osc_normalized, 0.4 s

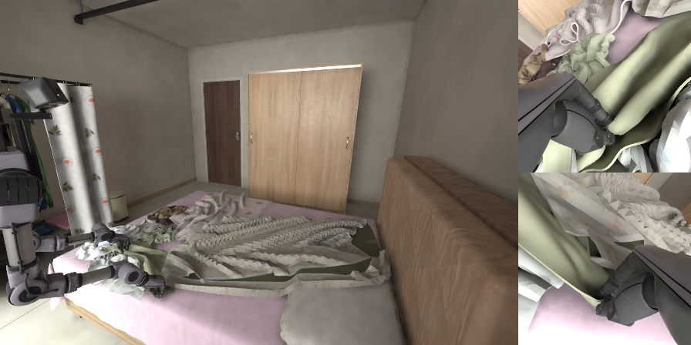R 403 -240 501, 1 0 -100, 100 -5 1, 0, tips 12 41 124, 21 51 126, 5 52 125, -11 47 122, -28 48 109. L 442 253 516, 0 0 -100, -100 -9 0, 0, tips 13 -38 125, 21 -52 126, 5 -54 127, -11 -47 122, -28 -48 109. Base. Camera 6 -1201 1380, 76 60 -25, 62 -79 1

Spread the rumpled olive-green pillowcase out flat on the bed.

[-0.002, -0.002, 0.040, 0.000, 0.000, 0.000, 1.00, 0.000, 0.000, 0.000, 0.000, 0.000, 0.000, 0.000, 0.000, 0.000, 0.000, 0.000, 0.000, 0.000, 0.000, 0.000, 0.001, -0.001, 0.039, 0.000, 0.000, 0.000, 0.99, 0.000, 0.000, 0.000, 0.000, 0.000, 0.000, 0.000, 0.000, 0.000, 0.000, 0.000, 0.000, 0.000, 0.000, 0.000, 0.000, 0.000, 0.000]
